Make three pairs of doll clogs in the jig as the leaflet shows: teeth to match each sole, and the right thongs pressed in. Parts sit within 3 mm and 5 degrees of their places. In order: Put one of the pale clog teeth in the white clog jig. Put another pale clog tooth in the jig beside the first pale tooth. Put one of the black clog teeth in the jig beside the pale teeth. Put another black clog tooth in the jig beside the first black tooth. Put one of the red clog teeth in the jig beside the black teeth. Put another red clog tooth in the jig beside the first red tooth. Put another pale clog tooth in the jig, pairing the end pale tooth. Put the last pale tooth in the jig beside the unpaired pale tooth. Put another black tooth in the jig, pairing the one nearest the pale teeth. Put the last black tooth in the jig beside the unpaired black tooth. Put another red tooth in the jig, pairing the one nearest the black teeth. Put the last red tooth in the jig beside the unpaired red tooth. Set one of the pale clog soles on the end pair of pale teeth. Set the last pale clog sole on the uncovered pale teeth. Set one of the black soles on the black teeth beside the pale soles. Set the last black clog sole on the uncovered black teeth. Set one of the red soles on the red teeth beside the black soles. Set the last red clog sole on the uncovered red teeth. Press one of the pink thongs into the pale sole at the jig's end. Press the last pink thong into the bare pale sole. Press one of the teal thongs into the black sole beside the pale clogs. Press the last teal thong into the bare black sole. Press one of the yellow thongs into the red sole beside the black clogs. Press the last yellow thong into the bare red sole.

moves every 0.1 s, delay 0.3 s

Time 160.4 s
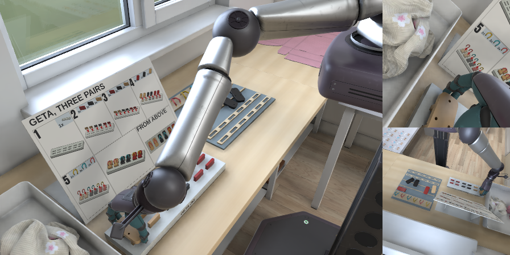C538 R464666362501600501419500559075t515502624i524592625m507592625r490542556l478541551e525566412

Rt499500500i500499500m500499500
R501499500t500498500i500502500m500502500
R501497500t500496500i500504500m500504500
R502487501t500493500i500506500m500507500r500499502l500499501
R504476505t500497500i500502500m500503500r500498503l501498503
R510468518500498501500t500495500i500505500m500505500r500499506l500498505e493475530
R518468533500497501500r500499504
R524476548500497501500
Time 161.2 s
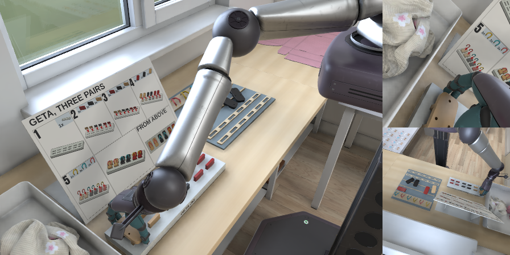C538 R465664362502600501419500559087t515495624i524598625m507598625r490542557l478541551e524564413

R529486557500497500500r500500502l501500502
R532495561r500500502l501500502
R533498563501498500500r500500502
R533499563r500500502l500500502e509483553
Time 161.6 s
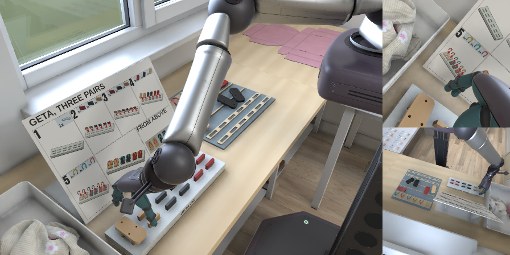C538 R469656370500600501418499557094t515492624i524602625m507601625r490540562l478539556e522556425

R532498562500498500500r500500502
R532499562500498500500r500500502l500500502
R531499562500498500500
R532500562500498500500e520484547
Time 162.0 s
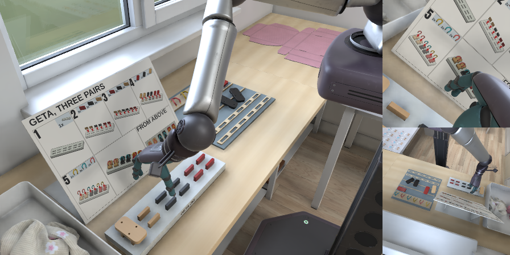C538 R480654393500600502416499555094t515492624i524602625m507601625r490540564l479539558e525547447

R532500562500498500500e523485547
R533500562500498500500e527487549
R533500562
R533500562500498501500
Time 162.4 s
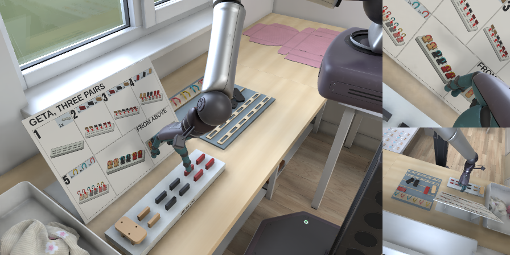C538 R489654413499600502415498553094t515492624i524602625m507601625r490540566l479539560e531541464

R533500562
R533500562500498501500e538485543
R532500563500498500500e541486541
R530500564500498500500e544487539
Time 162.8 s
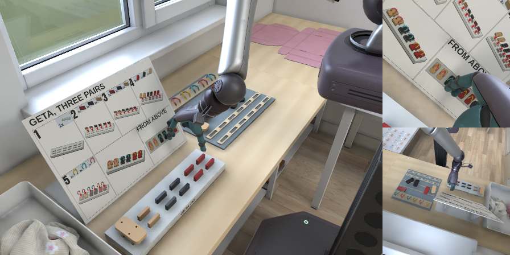C538 R498654431499600502414498551094t515492624i524602625m507601625r490540566l479539560e538538475

R525500564501498500500e544485535
R509501559501498501500
R493504552500498501500
R484511537500498501500
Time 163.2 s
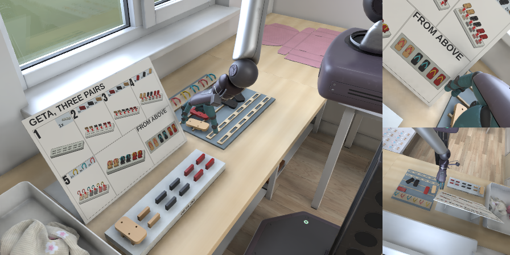C538 R509655454498600502413497549094t515492624i524602625m507601625r490540566l479539560e555531492

R485518524500498500500
R490523511
R495523505
R499517501
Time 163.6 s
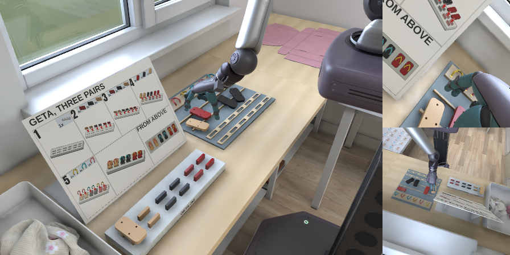C538 R509656469497600502412497547094t515492624i524602625m507601625r490540566l479539560e561530496

hold
hold
R500500500
hold
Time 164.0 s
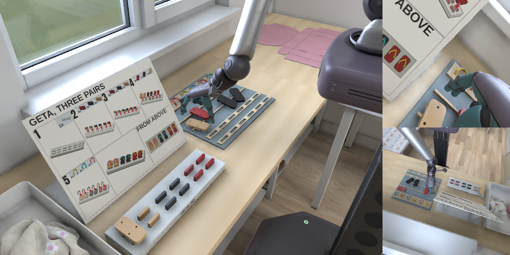C538 R506664472498600502411497546094t515492624i524602625m507601625r490540566l479539560e559537497

hold
R501507500
R501514499499500500500e501517504
R501519499
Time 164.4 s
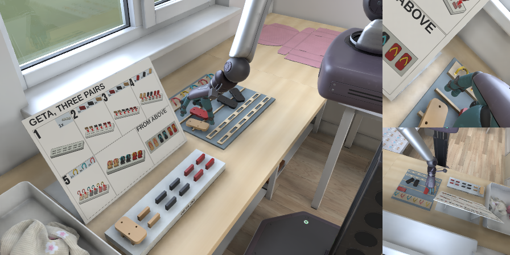C538 R506664472497600502411497546094t515492624i524602625m507601625r490540566l479539560e559537497

R501517499
R501511500
hold
hold
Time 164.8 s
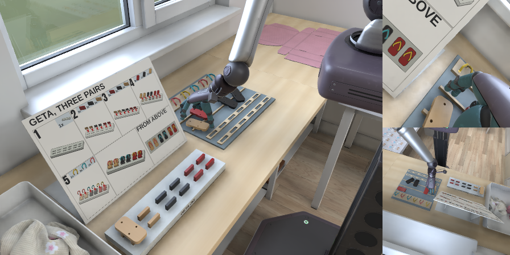C538 R506669472498600501411497546094t515492624i524602625m507601625r490540566l479539560e559541498

R501500500t500506500i500494500m500495500
hold
Rt500506500m500495500
Rt500505500i500495500m500495500
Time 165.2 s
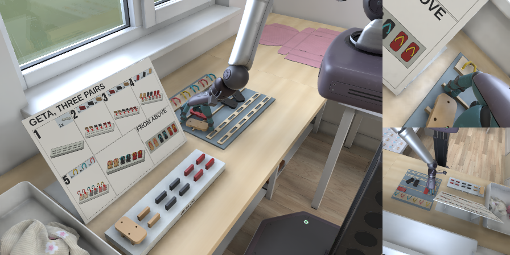C538 R506671472498600501411497546092t515493624i524600625m507601625r490540566l479539560e559544498

Rt500506500i500495500m500495500
Rt500506500i500495500m500495500
Rt500501500i501500500m500495500
Rt500505500i500498500m500498500
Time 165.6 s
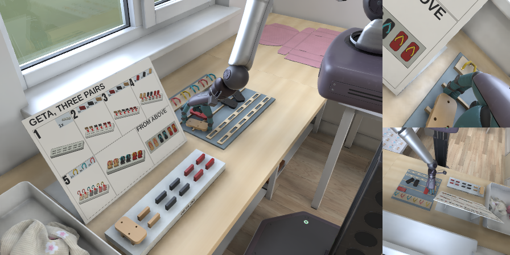C538 R506671472498600501411497546079t515500624i524594625m507594625r490540566l479539560e559544498

Rt500511501i500495501m500497500r500500498l500500498
Rt500516501i499493501m499495500r500500497l501500497
Ri499493501m499494500
Ri499492500m500492499r500500497l501501497
Rr500500497
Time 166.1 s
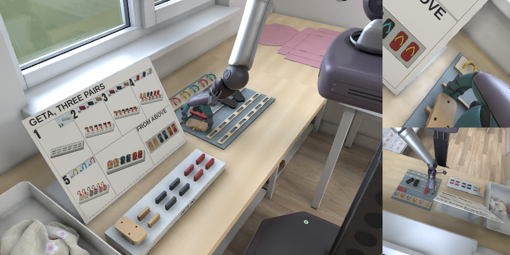C538 R506671472498600501411497546077t515501624i524592625m507593625r490540566l479539559e559544498

Rl500500498
Rt501515500m500494500r500500497l500500498
hold
Rr500501497l500501498
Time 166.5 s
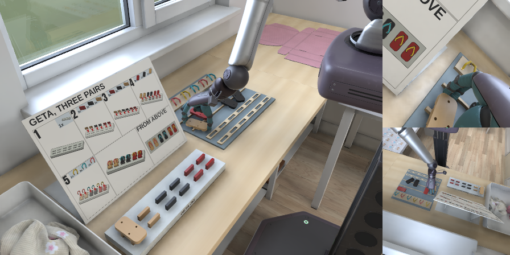C538 R506671472498600501411497546075t515502624i523592625m507592625r490540562l479540556e559544498

hold
hold
R500500499m500493500r499501498l500501498
hold
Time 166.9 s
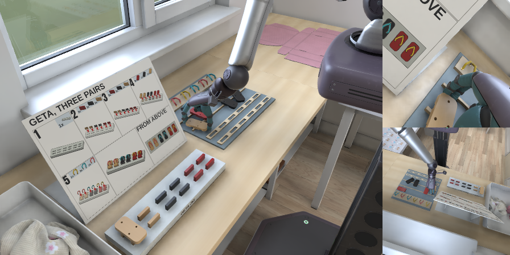C538 R506671472498600501411497546075t515502624i523592625m507592625r490541558l479540553e559544498

hold
Rr500502499
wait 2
R501488500
R502474499
R507458496500501500500
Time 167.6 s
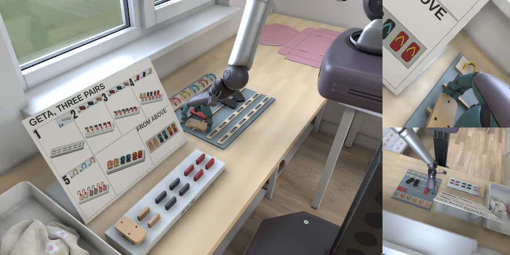C538 R506671472498600501411497546075t515502624i523592625m507592625r490543556l478542551e558544498

R514451488500502500500e509455495
R519461472500503500500
R519477455500503500500
R506491442500503500500
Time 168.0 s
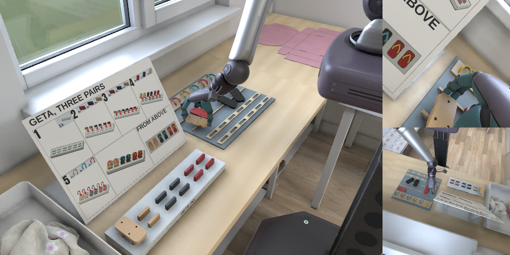C538 R506663471497600501412497547075t515502624i523592625m507592625r490543556l478542551e560534497

R491498436e460516471
R479500434500502500500e456518465
R474500434500502500500e457520461
R472500434500503500500e458519457
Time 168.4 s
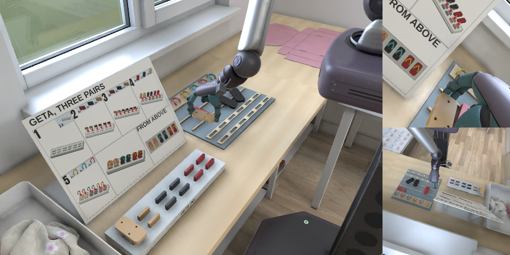C538 R511655457497600501413497550075t515502624i523592625m507592625r490543556l478542551e553532491

R471500434e461519454
R471500434500502500500e464518452
R471500434500502500500e468519452
R471498434500502500500
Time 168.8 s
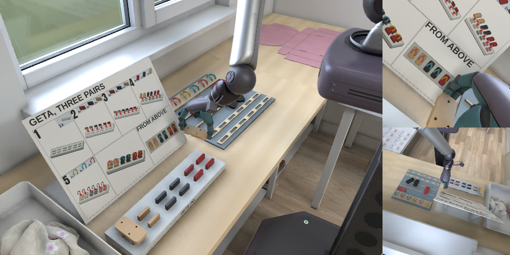C538 R503655438497600501414497552075t515502624i523592625m507592625r490543556l478542551e543537482

R472498434500502500500
R472497434500502500500
R472498434500502500500e481518448
R471498434500502501500e484521447
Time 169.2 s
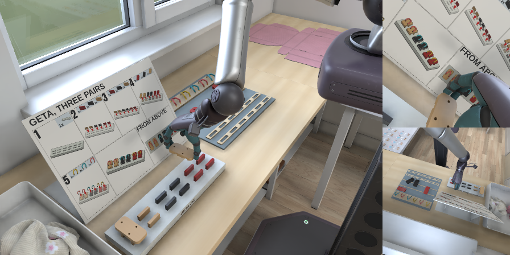C538 R493655417498600502416497554075t515502624i523592625m507592625r490543556l478542551e532543466

R472499436499503501500
R474501441
R477504448500502500500
R483509461500502500500
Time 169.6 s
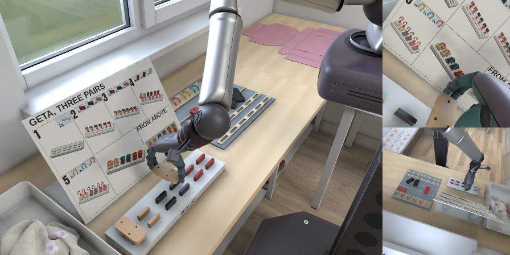C538 R483655395498600502417497556075t515502624i523592625m507592625r490543556l478542551e525549448

R489514473
R495519485
R498520492500501501500
R500515497
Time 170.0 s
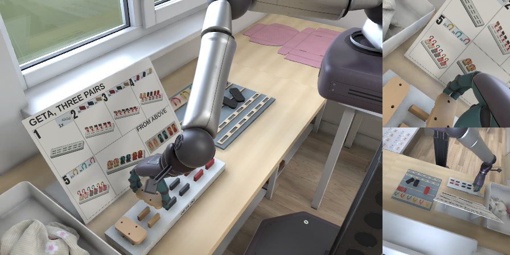C538 R475657376498600502419497558075t515502624i523592625m507592625r490543556l478542551e522556429

hold
hold
R501500501
hold
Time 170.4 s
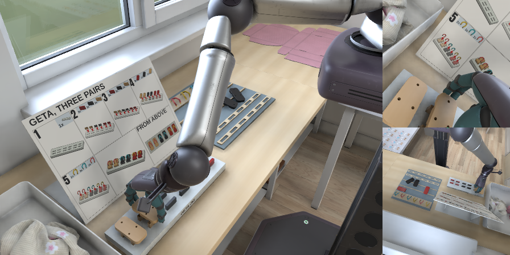C538 R473663373498600502419497559075t515502624i523592625m507592625r490543556l478542551e523560426

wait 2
R501501500501500499500
R501503501502500498500
R501505500
R501504501
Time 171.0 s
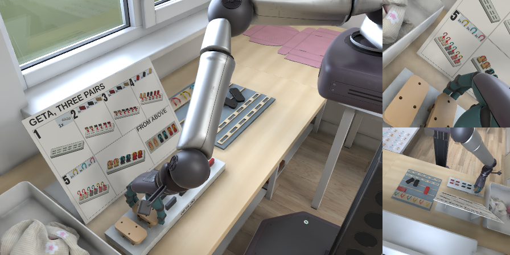C538 R473663373498600502419497559075t515502624i523592625m507592625r490543556l478542551e523561426

R500502501
R499501502
R498501503
R498501503
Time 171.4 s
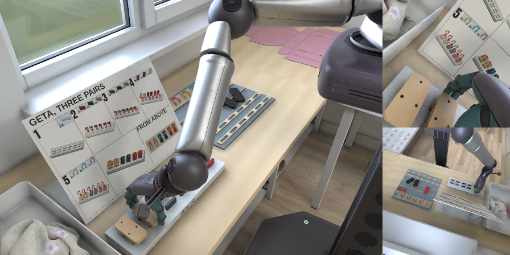C538 R473665373499600504419497559075t515502624i523592625m507592625r490543556l478542551e523562424

hold
R500500501
R502500499
R503501498
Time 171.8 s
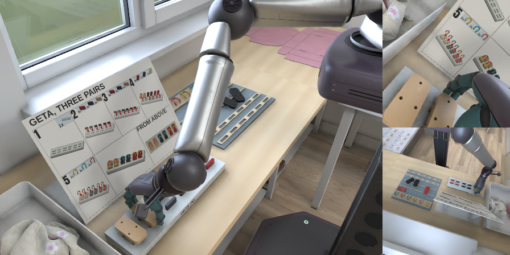C538 R472665374499600504419497559075t515502624i523592625m507592625r490543556l478542551e523562425

hold
R503500499
hold
hold
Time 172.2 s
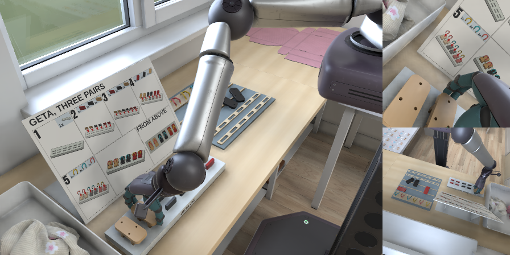C538 R472665374499600504419497559075t515502624i523592625m507592625r490543556l478542551e523562424

hold
Rt500511501i500494501m500495500
Rt500504500i500498500m500498500
R501499500t500499500i500501500m500501500
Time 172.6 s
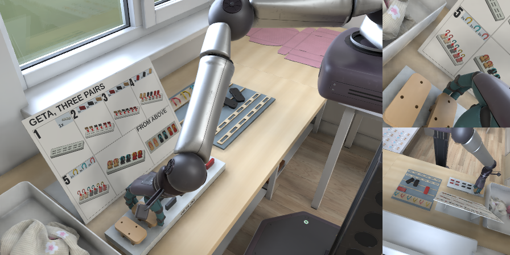C538 R473665373499600504419497559075t515502624i523592625m507592625r490543556l478542551e523562424

R501497500t500497500i500503500m500503500
R501488502500498500500t500495500i500505500m500505500
R503477505500496500500t500503500i500498500m500499500r500497510l501498509
R507469514501490502500t500510501i500493501m500495500r500497509l501498508e498475524
